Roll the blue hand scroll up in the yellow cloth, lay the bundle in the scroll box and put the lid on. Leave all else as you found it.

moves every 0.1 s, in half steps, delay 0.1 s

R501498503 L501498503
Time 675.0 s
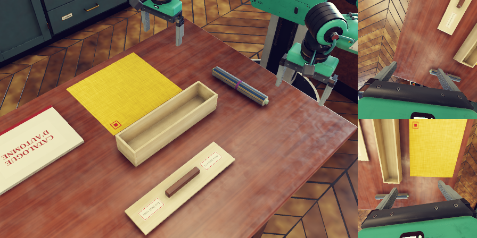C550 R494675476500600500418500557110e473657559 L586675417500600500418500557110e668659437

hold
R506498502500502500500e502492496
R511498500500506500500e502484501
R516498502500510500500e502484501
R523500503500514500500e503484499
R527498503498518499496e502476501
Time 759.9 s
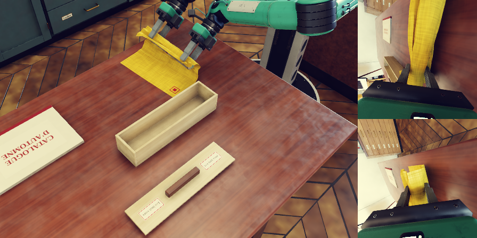C550 R483717527443562446545578542038e462661629 L512717495442562447545579542039e599643461

R502498501500500500508
L502498501
hold
hold
hold
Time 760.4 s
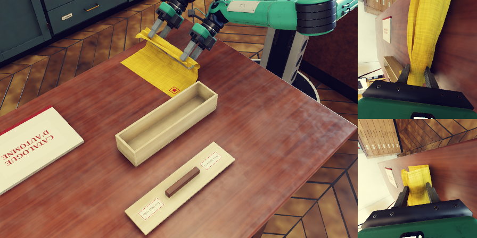C550 R483717527443562446545578543046e462661630 L512717495442562447545579542039e599643461

hold
hold
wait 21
R504498500501500498500
R504498500503500497500
R502498501508500492500
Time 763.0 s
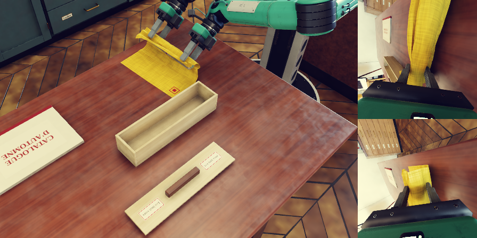C550 R483717527444563447546578543046e462660629 L512717495442562447545579542039e599643461

R502500501512500487500
R504500502515500485500
R504502502516500483500
R504502502518500482500
R504502502519500480500
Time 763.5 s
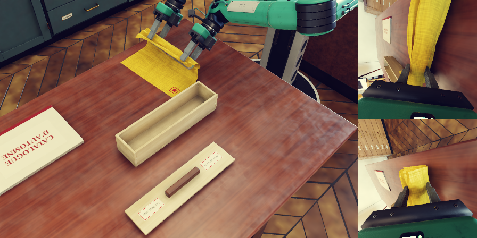C550 R483718527453576456556565552046e462658629 L512717495442562447545579542039e599643461

R504500502520500478500
R504500502520500478500
R504500502520500478500
R504500502519500480500
R503498503519500480500e499484480
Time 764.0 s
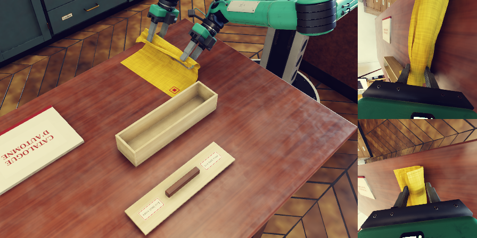C550 R483719527471591472567541562046e462655626 L512717496442562447545579542039e599643461

R503498503522500479500
R504498502522500479500
R504498502519500480500
R503498503519500480500
R504498502520500478500
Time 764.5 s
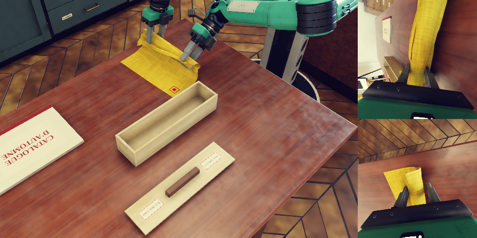C550 R484719528490599491572514568046e461652620 L512717495442562447545579542039e599644461

R504498502520500478500
R504498502519500480500
R506498502519500480500
R506498502519500480500
R504498502519500480500
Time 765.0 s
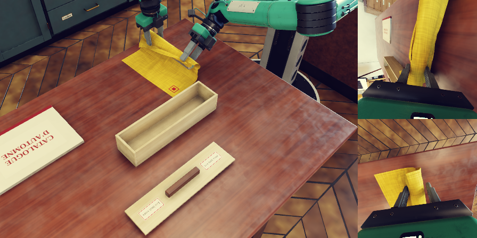C550 R484719528511599510572485568046e461652612 L512717496442562447545579542039e599644461

R501498503521500481500
R504496502522500479500
R504496502520500478500e499500465
R504498502519500480500
R503498503518500483500
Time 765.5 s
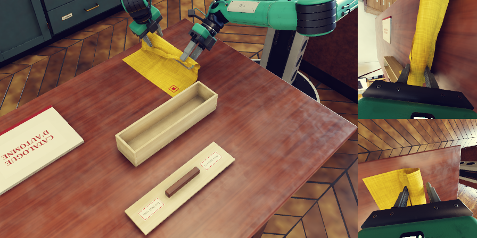C550 R484718528531591528566458562046e460653603 L512717495442562447545579542039e599643461

R504498502515500485500
R504496502512500487500
R504498502508500490500
R502498501505500493500
hold
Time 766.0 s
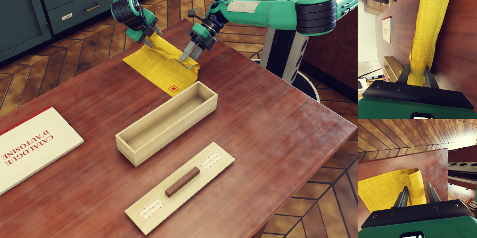C550 R485718529542582539560443556046e461655599 L512717495442562447545579542039e599643461

hold
hold
R504498502502500501460
R502498501502500501460
R503498499499500502460
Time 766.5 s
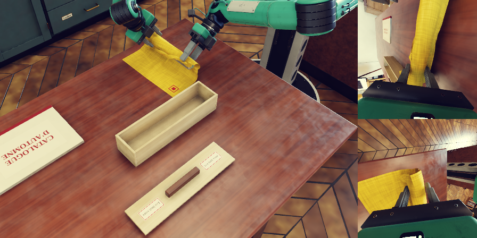C550 R485718529542581540559442556038e461655598 L512717495442562447545579542039e599643461

R503498499499500502490
R502498501500500500490
R502498501500500500490
hold
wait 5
L502498501500500500514
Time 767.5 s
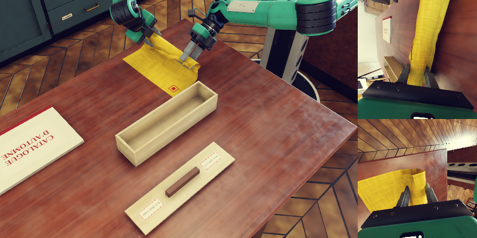C550 R485718529542582539559442556038e461655598 L512717495442562447545579542039e599643461

L502498501500500500509
R504496502501500498490 L504498502
R502498501502502501490
R502498501500500500490 L501500498500500500500
R502502501498496504490
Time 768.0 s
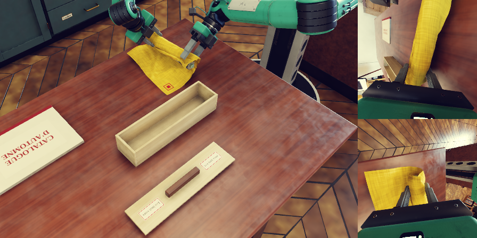C550 R485719529544580539558441555038e461655598 L512717496443563448547577543048e599643461

R502500501498498504490 L502498501
R504496502499498502490
hold
R502498501
hold
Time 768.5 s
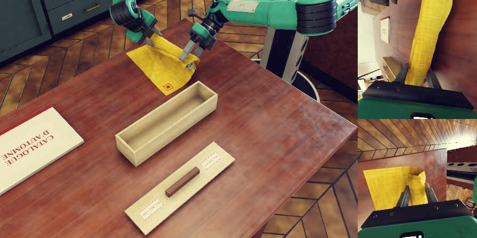C550 R485719529543581539559442556038e461655598 L512717496443564448547577543048e599643461

hold
hold
hold
hold
R502498501500500500505
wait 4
Re502510496 L503502499500498500497
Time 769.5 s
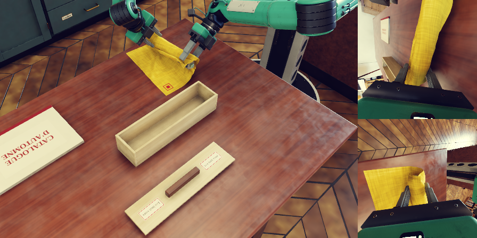C550 R485719529543581539558441556038e461655598 L512717496443564448547577543048e599643461

L503508499500498500509
hold
L503498499499500502497
L503500499500500500496
hold
